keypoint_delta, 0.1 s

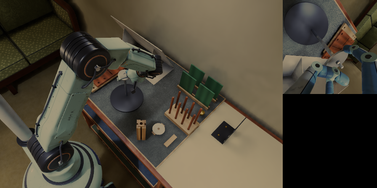R -67 834 657, -46 80 38, -61 -60 52, 61, tips 0 29 102, 39 20 148, -38 21 148. Base. Camera 1876, 0 83 56, 100 0 0

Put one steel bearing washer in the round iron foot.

R500532500491491508509509492i494499499m506499499 B500500500
